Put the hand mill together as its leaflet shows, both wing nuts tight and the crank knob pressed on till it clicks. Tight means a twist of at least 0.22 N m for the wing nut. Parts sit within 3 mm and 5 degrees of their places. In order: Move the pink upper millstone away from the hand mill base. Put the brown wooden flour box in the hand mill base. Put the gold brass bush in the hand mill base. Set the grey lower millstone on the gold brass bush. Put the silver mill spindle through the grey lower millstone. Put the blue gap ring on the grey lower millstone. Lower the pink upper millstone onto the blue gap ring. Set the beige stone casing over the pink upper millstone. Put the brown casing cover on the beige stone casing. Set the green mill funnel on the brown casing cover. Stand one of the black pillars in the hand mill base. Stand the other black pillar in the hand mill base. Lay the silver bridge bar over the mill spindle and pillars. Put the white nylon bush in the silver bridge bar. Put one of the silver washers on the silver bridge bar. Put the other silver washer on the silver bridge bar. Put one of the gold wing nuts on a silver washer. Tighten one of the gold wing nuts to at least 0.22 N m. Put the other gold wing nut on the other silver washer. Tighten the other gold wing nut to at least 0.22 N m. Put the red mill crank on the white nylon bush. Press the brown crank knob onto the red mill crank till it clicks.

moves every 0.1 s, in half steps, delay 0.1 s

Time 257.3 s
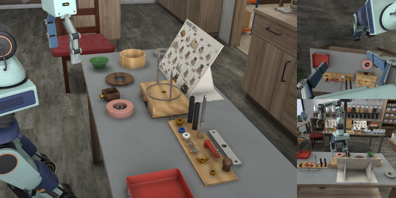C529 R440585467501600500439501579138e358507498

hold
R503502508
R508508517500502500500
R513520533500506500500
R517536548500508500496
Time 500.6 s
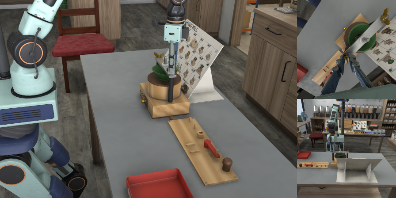C529 R523626540500600500537500593017e446520523

R500500502500576500500
R500500502500554500500
R500500502500544500500
R500500502500542500500
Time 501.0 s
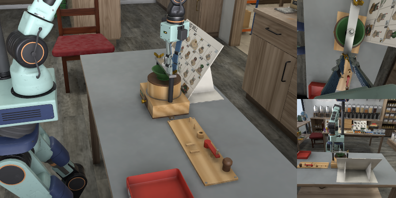C529 R523626540500600499579501562017e445521527

R502500502500542500500
R502500502500542500500
R500500502500544498500
R500500502500542498500
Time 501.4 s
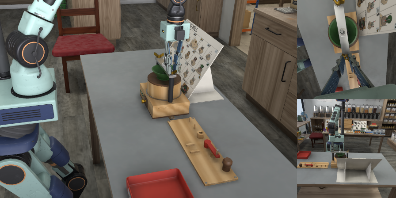C529 R523626541499600499594501535017e445521529

R500500502500532500500
R500500502500520500500
R500500502500518500500
R500500500500498500500
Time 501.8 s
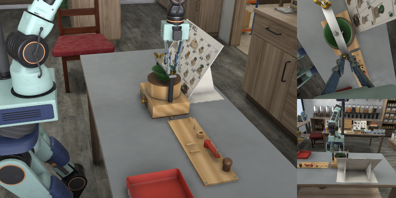C529 R523626541499600499599501515017e444522531

R500500500500490500500
hold
hold
hold
R500500500500500500517
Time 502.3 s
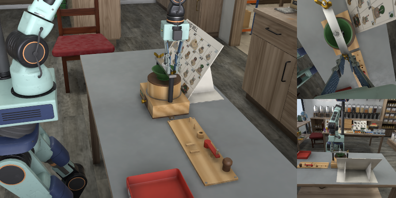C529 R523626541499600499598501518017e444522531

hold
hold
hold
R502496498
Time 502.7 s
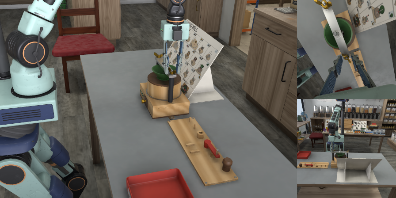C529 R523626541499600499598501518034e444522531

R505484491500498500500
R510476479
R522482458500498500500
R534498438500498500496
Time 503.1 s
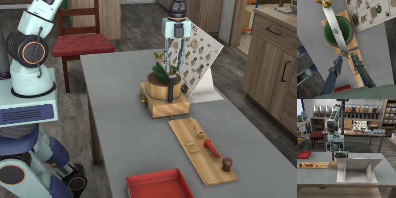C529 R524622538500600499598501519034e444521530

R542514423500496500500
R545524415500496500500
R549528410500496500500
R549532410500496500500
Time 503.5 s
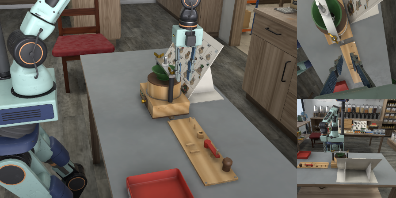C529 R533625521499600499598501521030e452524525

R547538411500496498500
R543540413500496498500
R543542411500496498500
R545546411500496498500
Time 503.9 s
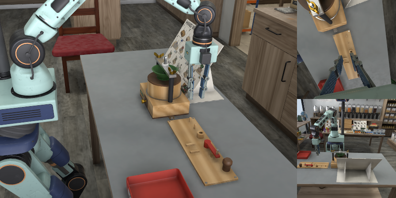C529 R543634501499600499597501524030e464531518

R547552413500496498500
R546554419
R539554432500498498500
R529550451500498498500
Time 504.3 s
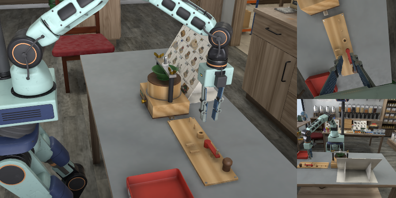C529 R553645483499600500596501527030e475543508

R517546472500498498500
R509538487
R502524496
R500510498
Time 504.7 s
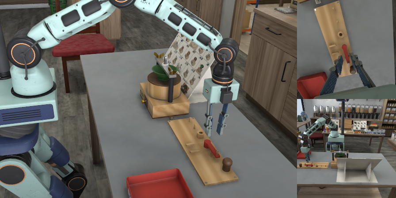C529 R556654477499600500596501528030e481551503

hold
hold
hold
R498518502
R496538502
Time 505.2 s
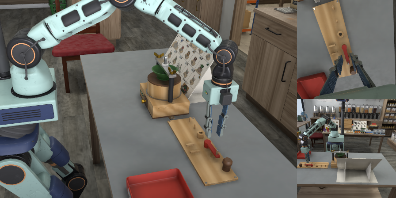C529 R556655477500600500596500528030e481551503

R496548502
R500544500
R500542498
R502536498
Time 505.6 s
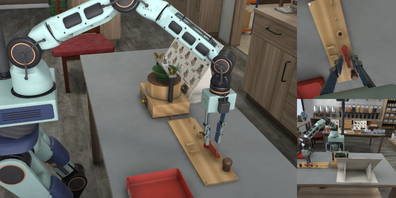C529 R556664478499600499596501528030e483555503

R500522500
hold
hold
R500498500500500500470
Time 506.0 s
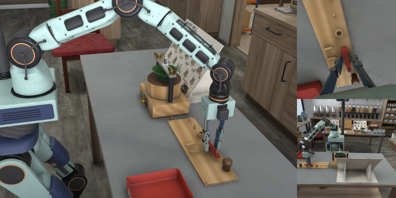C529 R556669477500600500596501528030e484558502

hold
hold
hold
R502500500
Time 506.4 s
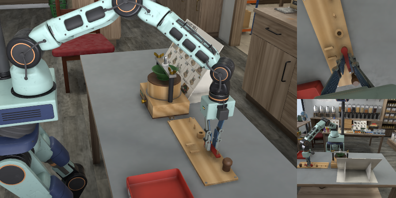C529 R556669477499600500596501528015e484558502

hold
hold
R502480500
R500460502
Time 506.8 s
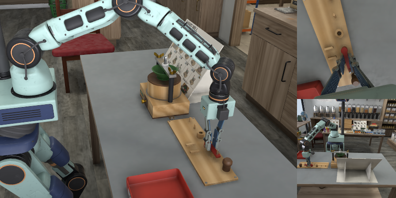C529 R556668477499600500596501528015e484558502

R495442513
R489436525
R478428542
R470424557
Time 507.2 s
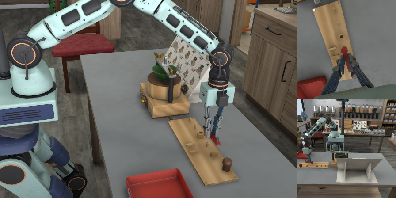C529 R554656481500600500596500528015e481551504

R467426568
R465430572
R466434574e454456543
R466434574
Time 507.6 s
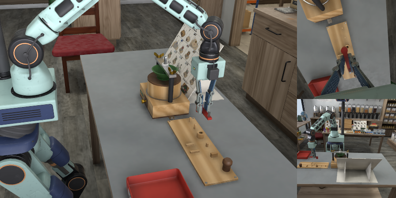C529 R547640496500600499596500528015e471537512

R464436576
R464436576
R462440576
R462440578
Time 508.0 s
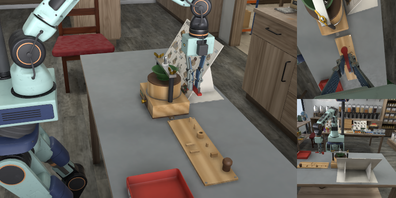C529 R539626512500600499596500528015e459528520

R460440583
R463442584
R461446587
R461452587
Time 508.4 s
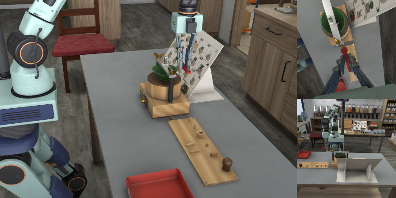C529 R531613530500600499596500528015e449522525

R461462587
R461474587
R466492576
R472510559
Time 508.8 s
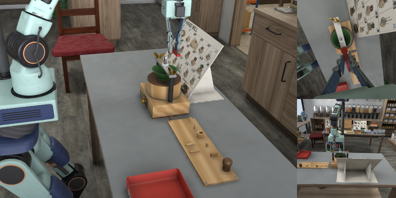C529 R522606549500600499596500528015e441519529

R481524534
R491530513
R496524504
R500512502
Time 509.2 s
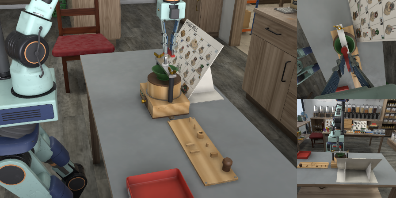C529 R519611555499600499596501528015e439519531

hold
hold
hold
R500502498
R500504498500502500500
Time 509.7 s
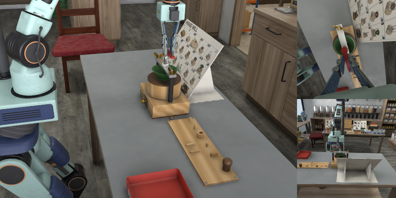C529 R519612556500600500596501528015e439519532

R500506498
R500506500
R500506500
R498504500
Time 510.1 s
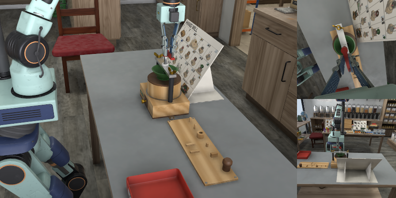C529 R519613555499600500596501527015e439519532

R498504500
hold
R500504500
R500504500
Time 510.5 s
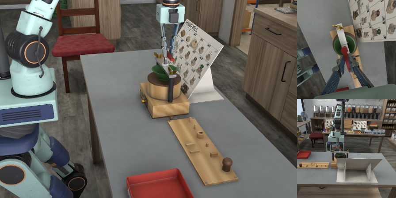C529 R519614555500600500596501527015e439519532

R500506500
R500508500
R500510500
R500512500
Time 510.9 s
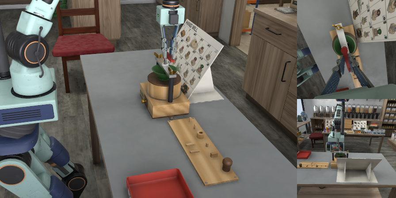C529 R519616555500600500596501527015e440520532

R498510500
R500508500
R500504500
R500504500
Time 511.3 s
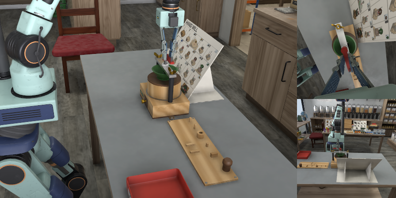C529 R519618555500600500596501527015e440520533

hold
R500502502
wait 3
R500502500500500500515
hold
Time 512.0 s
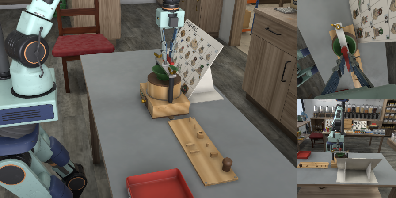C529 R519618556500600500596501527015e440520533

hold
hold
R502488496
R505470489500496500500
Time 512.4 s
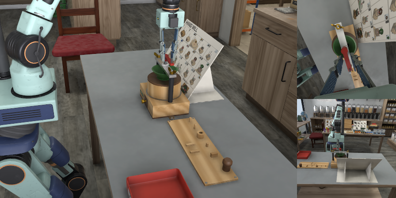C529 R519619556499600500596501527030e440520533

R511456473500490500500
R519454452500480500500
R529460435500472500514
R534472426500468500500
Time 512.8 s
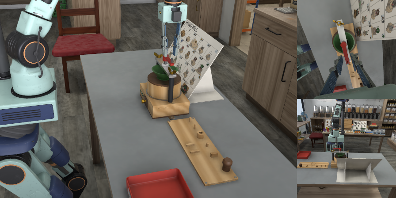C529 R522609548500600500593500537030e441518527

R536484424498466500500
R534496422498464500500
R534508422500464500500
R536516422500464500500
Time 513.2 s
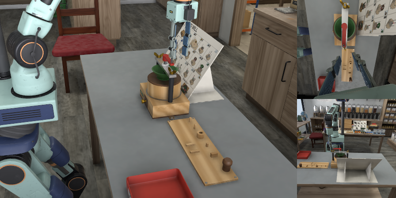C529 R529607531500600499580501560044e446519521

R538522424500464500500
R538526422500464500500
R538530424500466500500
R538534422500466498500
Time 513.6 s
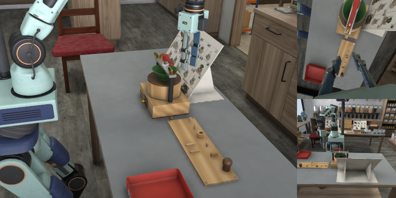C529 R538612513499600500561501579044e455523515

R538538422500464498500
R538540422500464498500
R536544422500464498500
R534546422500464498500
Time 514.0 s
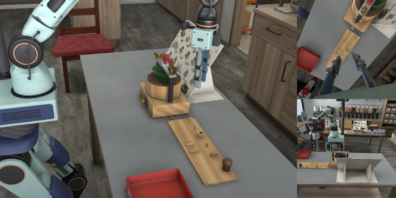C529 R545619498500600500540500591044e462528509

R534548422498464500500
R538550420498466500500
R538552422500466498500e542550459
R536554418500464498500
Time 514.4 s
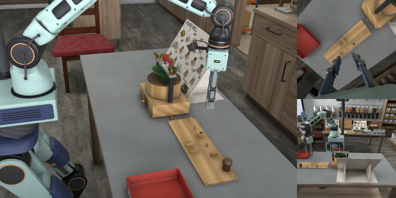C529 R553629481499600499515501599044e472537500

R536556420500464498500
R536558422500466498500
R533558430500468498500
R528558439500472498500
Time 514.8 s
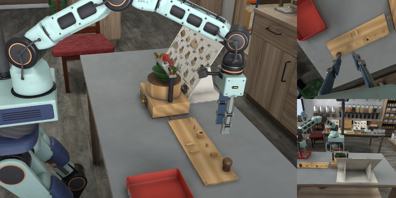C529 R562643461500600500485500599044e482555486

R521554454500480498500
R513546474500490498500
R507532491
R502518498
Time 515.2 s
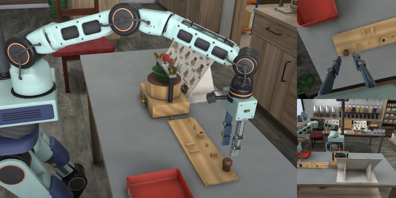C529 R566653453500600500473500596044e485564481

R500508500
hold
hold
hold
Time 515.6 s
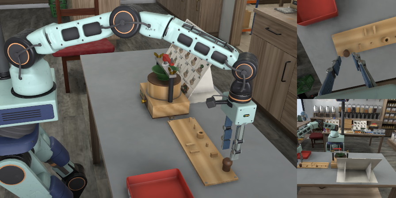C529 R566656453501600500473500596044e485565481

R500514500
R500528500
R502536500
R504534500
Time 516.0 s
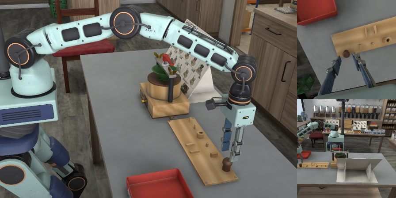C529 R566658453500600500473500596044e486567480

R502530502
R500526502
hold
R500506500
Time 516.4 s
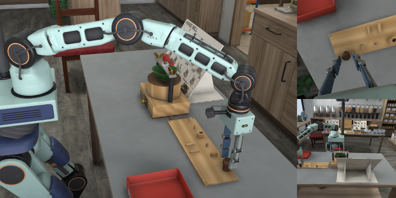C529 R566665453500600500473500596044e487570480

R500500500
R500500500500498500460
R500500500500498500460
R500500500500500500460
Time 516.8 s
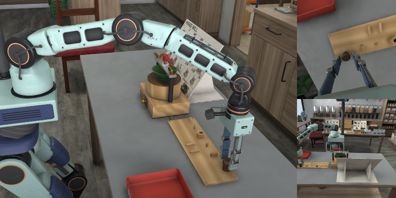C529 R566666453501600500472500596042e487570480

R500500500500500500468
hold
hold
R496482504
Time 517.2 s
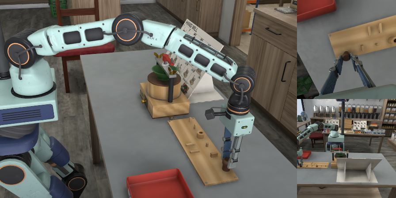C529 R566666453501600500472500596031e487571480

R493464513
R485446530
R477440549
R470434561
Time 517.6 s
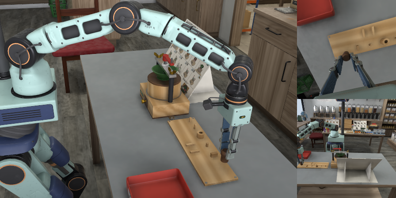C529 R564657457501600500472501596031e485563483

R467432568
R463436572
R464438574502500504500
R464440576
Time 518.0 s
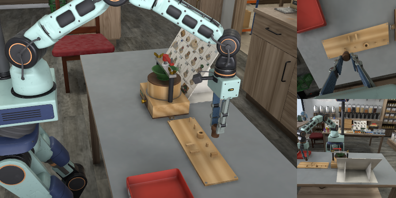C529 R557643473501600500472501596031e477546492

R466442578
R466444578502500502500
R464446576
R464446578
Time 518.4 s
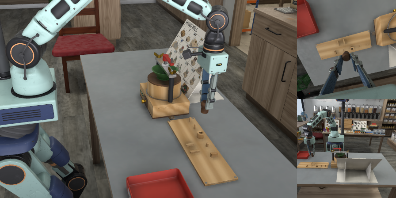C529 R549631489501600501472499596031e469534500

R462444580
R462444580502500502500
R460444583
R462446580
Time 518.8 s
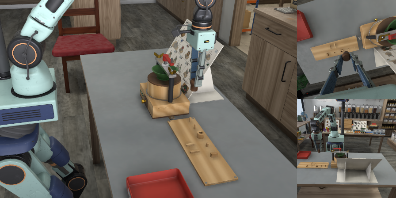C529 R541618507500600502472498596031e458525507

R464446580502500502500
R462446582
R462448582
R462454582
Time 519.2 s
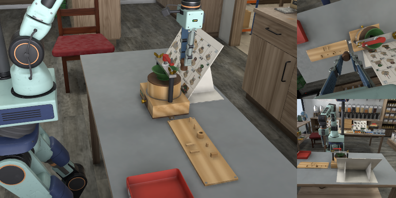C529 R533607525500600503472497596031e450519511

R462460576502500502500
R466474564e476490521
R475490547
R485510528
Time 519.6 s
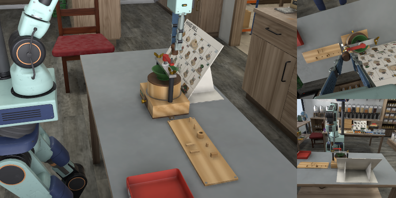C529 R525599540500600503472497596031e443516516

R495520511
R500520502
R500512500
R500504500
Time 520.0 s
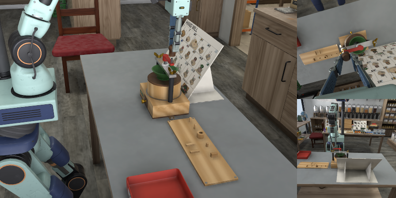C529 R524603542499600504472496596031e442516517

hold
hold
R502502500
R502506500
R502508500
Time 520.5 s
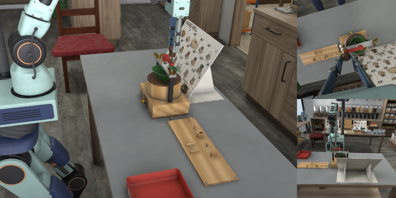C529 R524604542499600504472496596031e443516517

R500508500
R500506500
R500504500
R500504500
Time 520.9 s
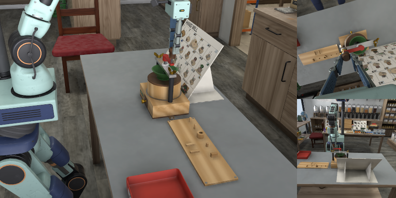C529 R524605542499600504472496596031e443516517

R498506502
R498506502
R500506502
R500508502
